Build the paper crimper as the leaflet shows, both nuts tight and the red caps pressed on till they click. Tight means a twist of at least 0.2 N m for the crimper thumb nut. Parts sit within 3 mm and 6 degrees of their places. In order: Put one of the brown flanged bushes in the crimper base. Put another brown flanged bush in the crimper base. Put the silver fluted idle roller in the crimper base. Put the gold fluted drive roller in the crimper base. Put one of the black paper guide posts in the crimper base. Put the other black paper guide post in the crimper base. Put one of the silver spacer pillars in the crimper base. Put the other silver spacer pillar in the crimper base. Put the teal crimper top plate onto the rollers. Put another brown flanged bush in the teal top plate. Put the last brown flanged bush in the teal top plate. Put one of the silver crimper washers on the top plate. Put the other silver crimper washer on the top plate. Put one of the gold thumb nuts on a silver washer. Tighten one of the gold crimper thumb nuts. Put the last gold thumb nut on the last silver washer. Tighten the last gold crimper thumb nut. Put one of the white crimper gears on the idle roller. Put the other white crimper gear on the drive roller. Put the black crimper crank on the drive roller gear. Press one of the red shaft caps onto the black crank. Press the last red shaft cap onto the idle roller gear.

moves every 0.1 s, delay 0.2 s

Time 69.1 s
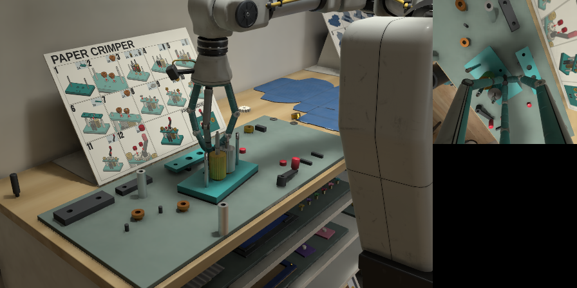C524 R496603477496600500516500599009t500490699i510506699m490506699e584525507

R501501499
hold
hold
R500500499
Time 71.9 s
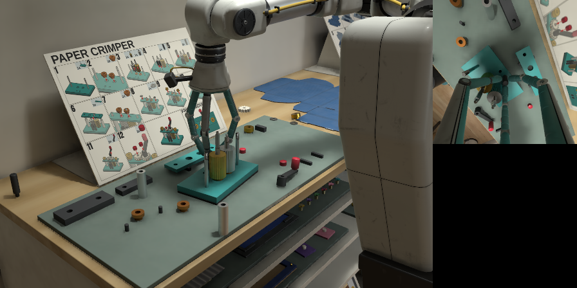C524 R495606477498600502517498598026t500481699i517510699m483510699e581526507

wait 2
R500494498
R500487499
R495478500500497500500
R487473503500492499500
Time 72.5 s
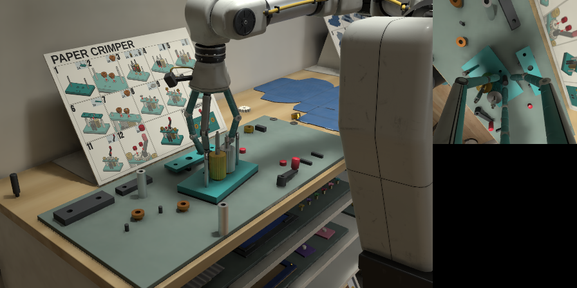C524 R495605477498600502517498598030t500479699i518511699m482511699e582525507

R475475507500485499500
R464484509500478499500
R457494511500472499500
R452500511500469499500e461501493
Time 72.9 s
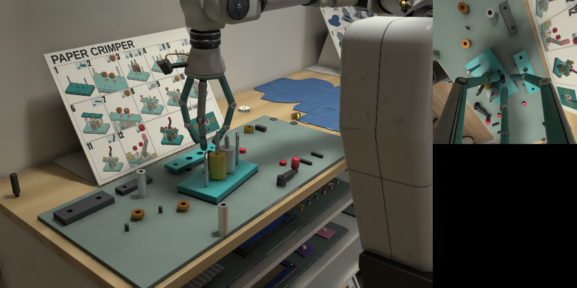C524 R491597479498600502507498600030t500479699i518511699m482511699e576522506

R451502512500469500500e461503492
R454501512500471500500e464501491
R462500511500475500500
R471499509500480500500
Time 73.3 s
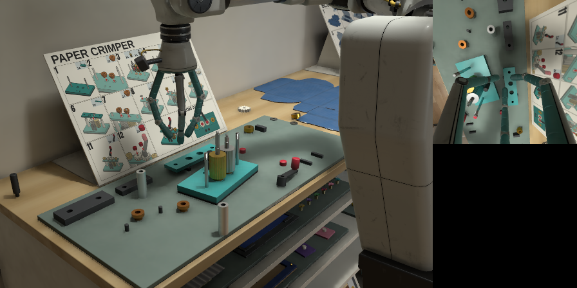C524 R475597483499600501473499596030t500479699i518511699m482511699e562522503

R481499505501487500500
R490499502501493501500
hold
hold
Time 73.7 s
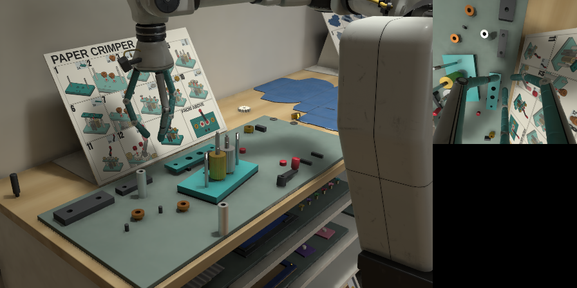C524 R466597486500600500453499588030t500479699i518511699m482511699e556523501

hold
R500499499500500500500 B500501500
B500507500
B499519500
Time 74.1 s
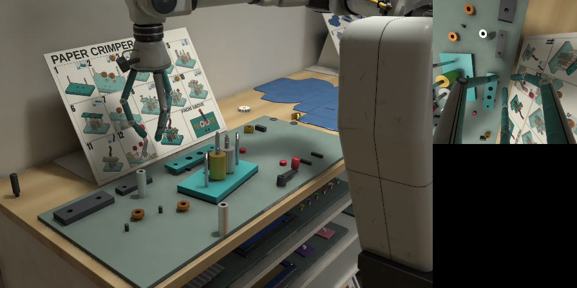C524 R465597487499600501452499588030t500479699i518511699m482511699e556523501

B498533500
B498545500
B497554500
B497560500
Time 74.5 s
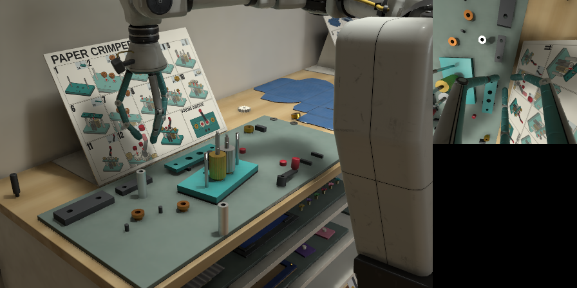C524 R460598480498600500452499588030t500479699i518511699m482511699e546523491

R500498498 B497562500
B497561500
B497557501
B497551501
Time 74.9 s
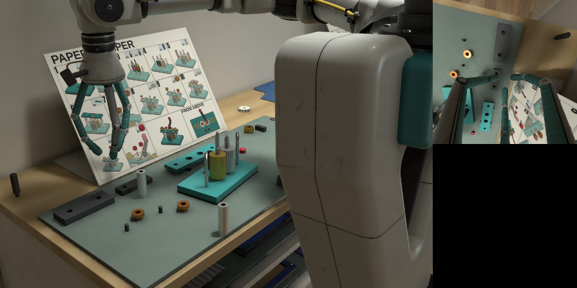C524 R441597459499600501452499588030t500479699i518511699m482511699e529523471

B497542500
B498530500
B499517500
hold
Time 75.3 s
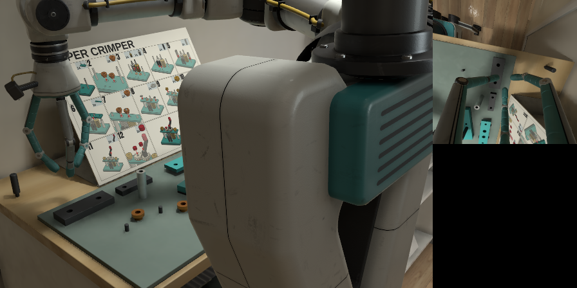C524 R428597443499600501452499587030t500479699i518511699m482511699e519523458

hold
hold
hold
hold
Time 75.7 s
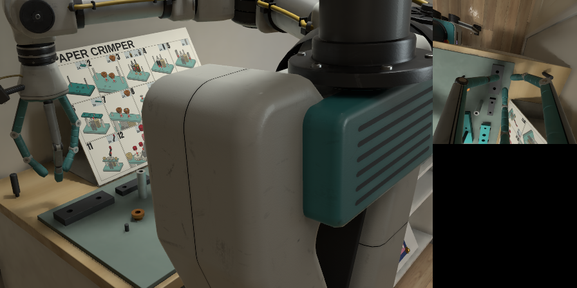C524 R427597442499600501452499588030t500479699i518511699m482511699e518523457

hold
hold
hold
hold
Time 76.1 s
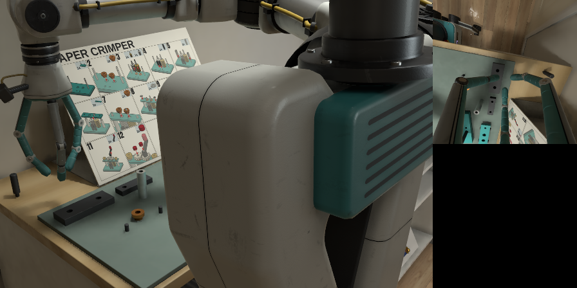C524 R427597442499600500452499588030t500479699i518511699m482511699e517523456

hold
R493499503500496500500
R484500509500490500500
R471500518500482499500
R460501526500476499500
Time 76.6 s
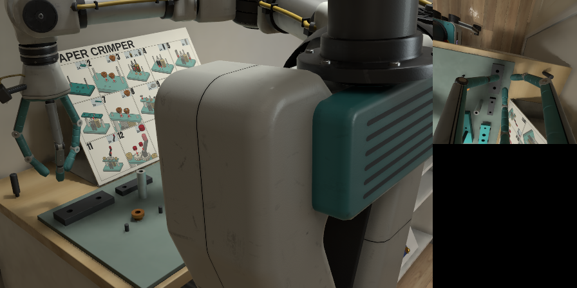C524 R426597442499600500450499586030t500479699i518511699m482511699e516523456

R452502531500471499500
R448503533500468500500e447506472
R448503532501468500500
R451503531501470500500
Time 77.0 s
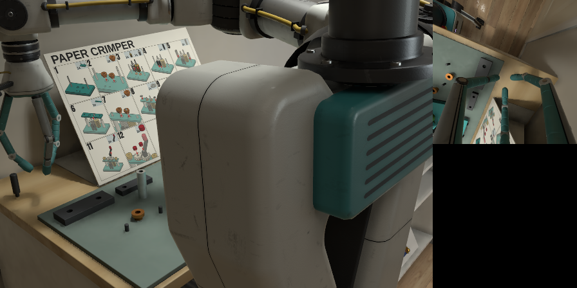C524 R413598452500600499428501570030t500479699i518511699m482511699e502525450

R462504524501476500500
R474505516501483501500
R487504508
R495502503
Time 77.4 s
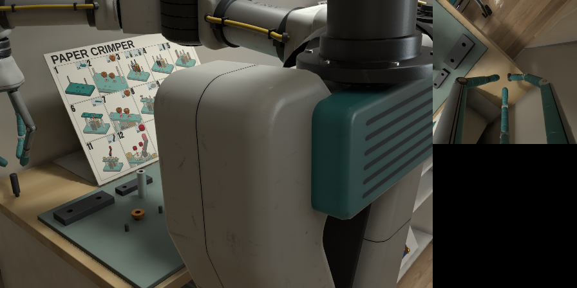C524 R397600462501600499410502544030t500479699i518511699m482511699e485528437

hold
hold
hold
hold
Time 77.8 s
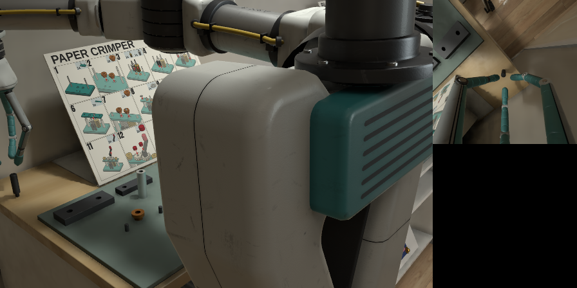C524 R395601463500600500408500539030t500479699i518511699m482511699e483528436

hold
hold
hold
R501498497
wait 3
R501503496500493500500
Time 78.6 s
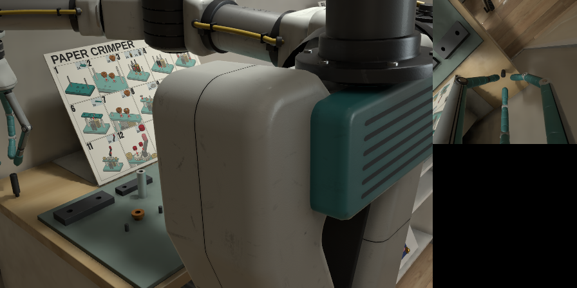C524 R395601463500600500408500539030t500479699i518511699m482511699e483528436

R502507495500486500500
R502512494500484499500
R502515496501486499500
R502517496
R501517497
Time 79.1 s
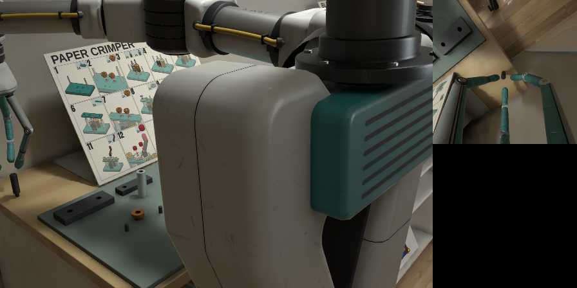C524 R395604462501600500403501526030t500479699i518511699m482511699e484530436

R501512498
hold
hold
hold
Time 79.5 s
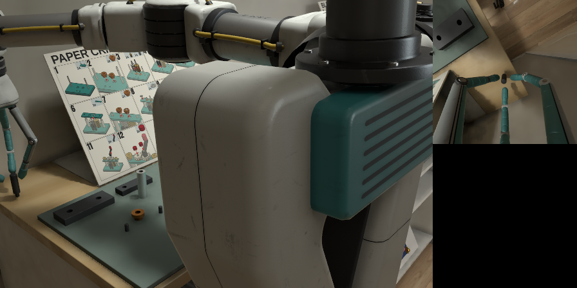C524 R395609462501600500402501521030t500479699i518511699m482511699e484533437

Rt500502500i498499500m501499500
Rt500504500i496498500m503498500
hold
Rt500504500i496498500m503498500
Rt500504500i496498500m503498500
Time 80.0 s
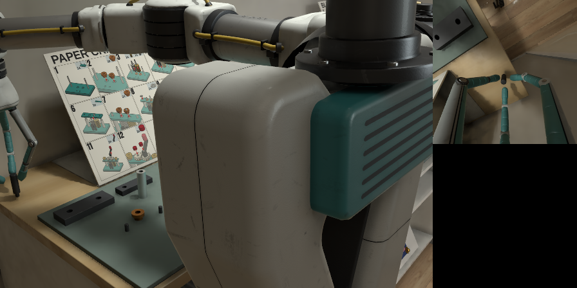C524 R395609462501600500402501521025t500482699i516509699m483510699e484533437

Rt500504500i497498500m503498500
Rt500504500i497498500m503498500
Rt500504500i497498500m503498500
Rt500504500i497498500m503498500
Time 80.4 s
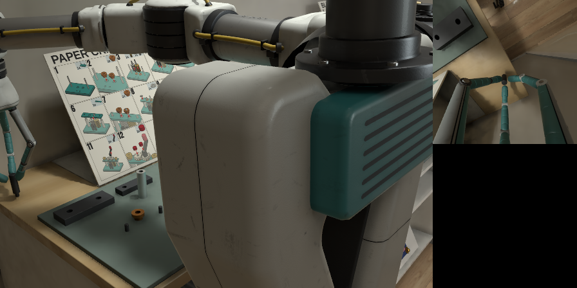C524 R395609462501600500402501521015t500487699i512507699m487508699e484533437

Rt500500501i496498500m503498500
Rt500502499i496497499m504498499
Rt500507497i491495496m509495496
Rt500509497i491495496m510495496
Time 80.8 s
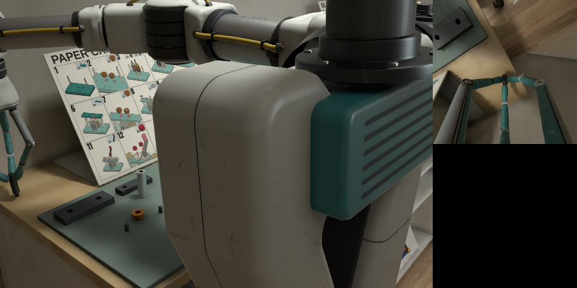C524 R395609462501600500402501521012t500488700i510506700m488506700e484533437

Rt500507497i491495496
hold
hold
R502491495i491495496
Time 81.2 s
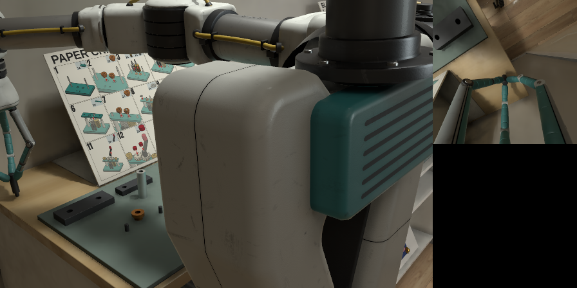C524 R395609462501600500402501521009t500490699i509505699m489506699e484533437

R505483490500500501500e507490507
R514478477500499501500e521486518
R525479462e533485526
R534482450499499501500e541488530
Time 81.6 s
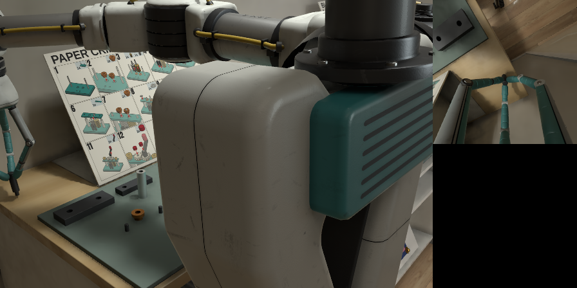C524 R396606461501600501402501521009t500490698i509505699m489506699e487530439

R538484444499499502500e541490528
R537485442e536492522
R534486445499499501500e526492515
R527489454
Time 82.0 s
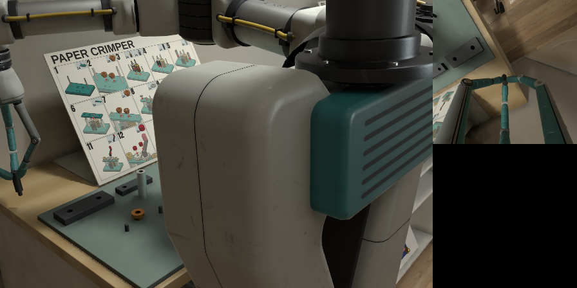C524 R406601445498600501402498520009t500490698i509505699m489506699e501526449

R520492465
R513495479m509494496
R506497489
hold
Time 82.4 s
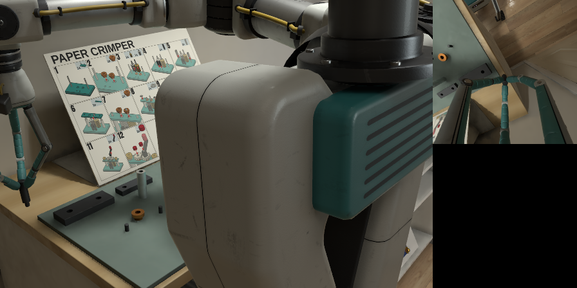C524 R415598431497600500402497519009t500490698i509505699m489506699e506524452

hold
hold
hold
hold
R500499499
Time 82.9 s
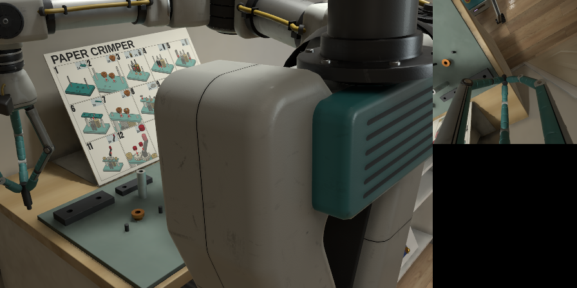C524 R416597430498600500402498519009t500490698i509505699m489506699e506524452

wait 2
B500498500
R500499499 B501492500
B501482500
R501499501500500501500 B501472500
B502462501
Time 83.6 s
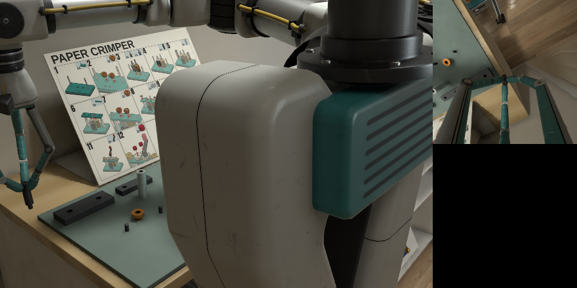C524 R417597432498600500402498519009t500490698i509505699m489506699e508524455

B503454501
B503448500
B503442500
B503438501
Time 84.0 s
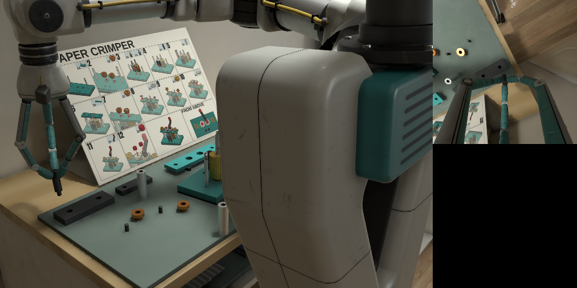C524 R429597447497600500402498519009t500490698i509505699m489506699e521524469

R501499499 B504434501
B504432500
B504430500
B504431501
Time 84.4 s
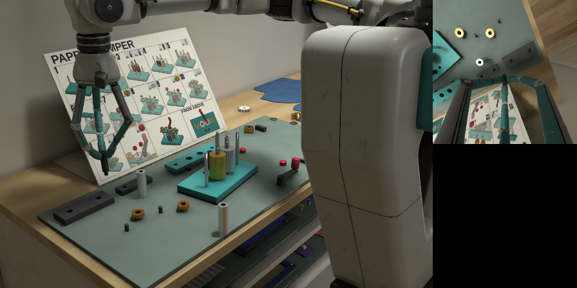C524 R447597468497600500402497519009t500490698i509505699m489506699e539524490

Rt500506498i490496496 B504433501
B503437500
B503441500
B503447500
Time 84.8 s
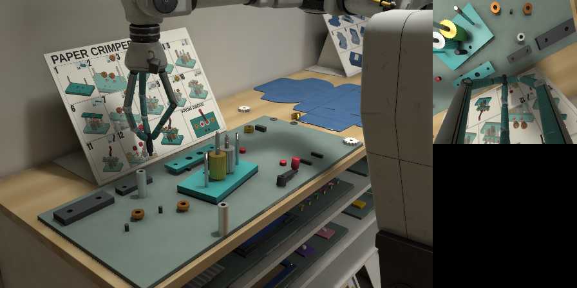C524 R467597490497600499402497519009t500490698i509506699m489506699e557524512

B503454501
B502462501
B501471500
B501481500
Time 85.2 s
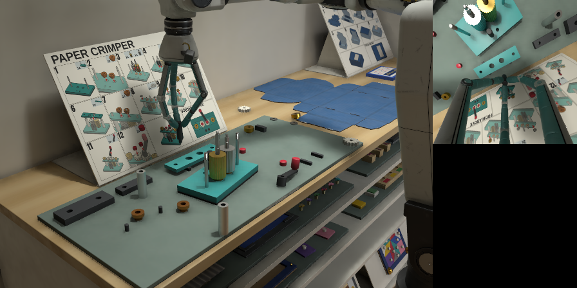C524 R480597505497600499402497518009t500490698i509506699m489506699e569524527

B501490500
hold
hold
hold
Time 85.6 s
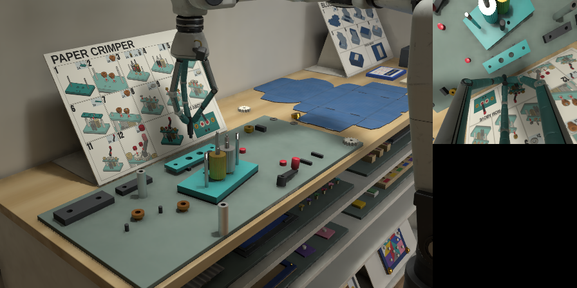C524 R483597509497600500402497518009t500490698i509506699m489506699e572524531

hold
hold
R504496492
R506493482
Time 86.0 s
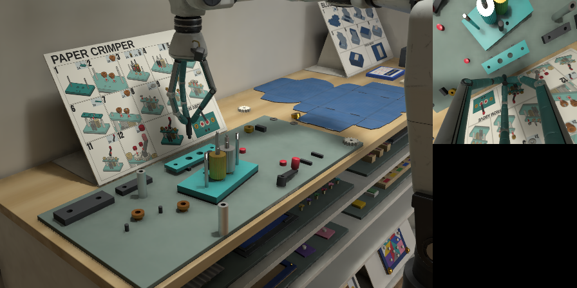C524 R482597509497600500402497518009t500490698i509506699m489506699e573524532

R509489467500500501500
R512486455
R514484445500499501500
R515484439500499501500t500505499i491495497m510494496e495489496
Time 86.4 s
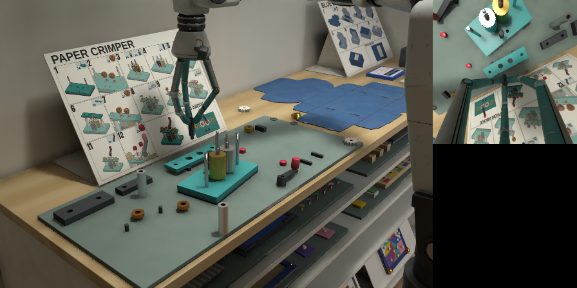C524 R485595501497600500402497518009t500490698i509506699m489506699e573523532

R516489438500499502500e493490495
R515497441
R511512454
R507525467
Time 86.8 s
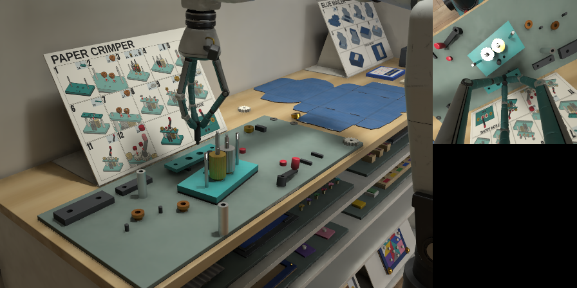C524 R490591481494600500402494518010t500489699i509505699m489505699e571520530

R504530481
R503527491
R502517496
hold
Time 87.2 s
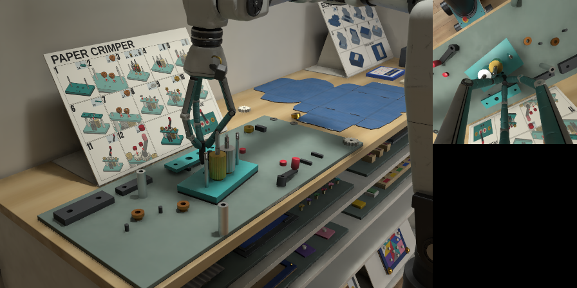C524 R492600473495600500402495517010t500489699i509505699m489505699e568524528

R500502499
hold
hold
hold
R502499500t500506498i491495496m510496496
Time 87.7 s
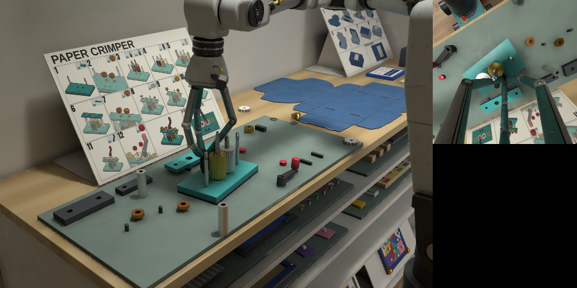C524 R492602473494600500402495517010t500489699i509505699m489505699e568526529

R503498501
hold
hold
hold
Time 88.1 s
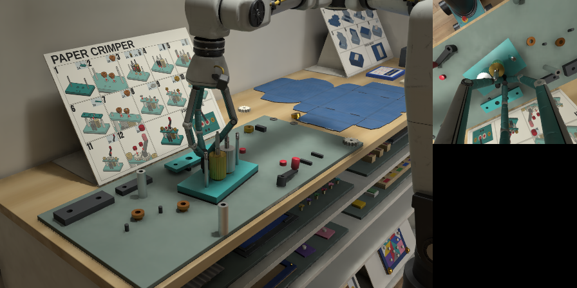C524 R493602474494600500402495517009t500489699i509505699m490506698e568526529

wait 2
R500500499
R500501499
hold
R501501499
R501501499
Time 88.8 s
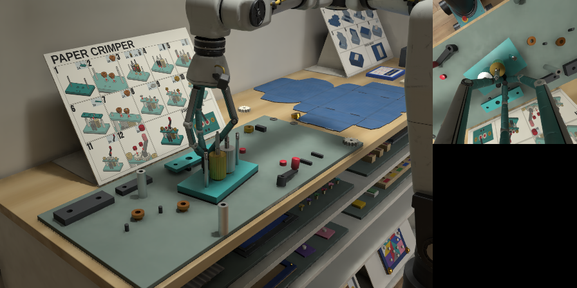C524 R493602474494600500402495517009t500489699i509505699m490506698e569526529

R501502499
hold
R500501498m509494496
R500501498
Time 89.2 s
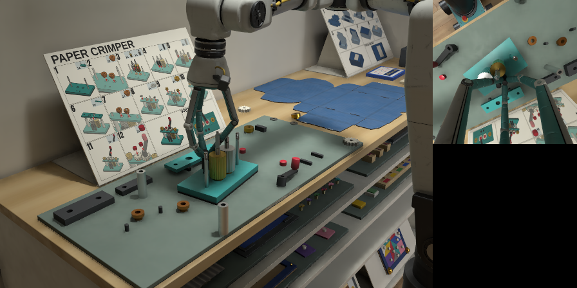C524 R493603474494600500402495517009t500489699i509505699m490506698e569526529

R500501498
R500502499
hold
R500501499
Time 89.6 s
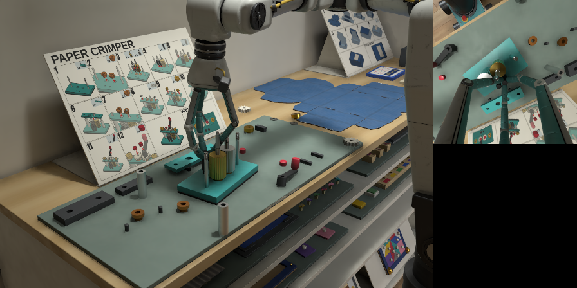C524 R493603474494600500402495517009t500489699i509505699m489505698e569527529

R500501499
hold
R500501499
hold
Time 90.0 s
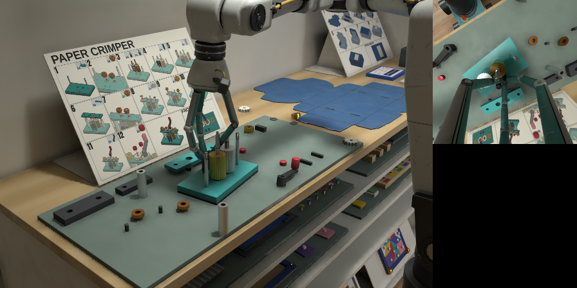C524 R493604474494600500402495517009t500489699i509505699m489505698e569527529

hold
hold
Rt500505499i493497498m507496498
Rt500502499i498499499m502499499
Rt500499500i501500500m499500500
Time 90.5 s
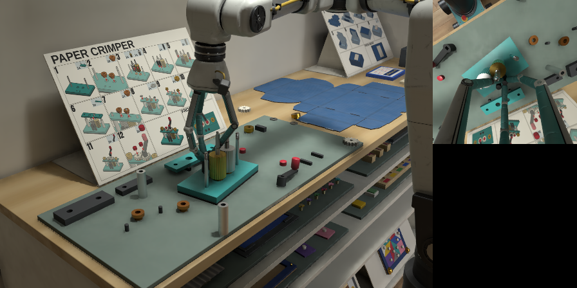C524 R493604474494600500402495517009t500489699i509505699m489505698e569527529

Rt500498500i501500500m499501500
Rt500498500i502501500m499501500
Rt500497500i502501500m498501500
Rt500496500i502501500
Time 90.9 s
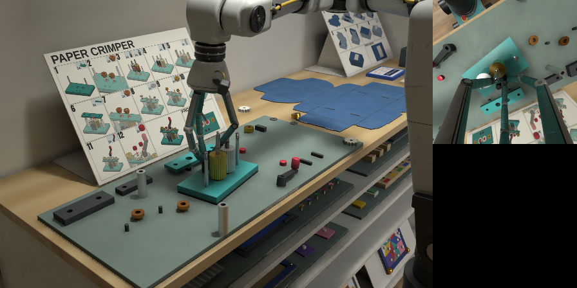C524 R493604474494600500402495517013t500488699i511506699m488507699e569527529

hold
Rm501499500
R500499498t500498501
R500498498
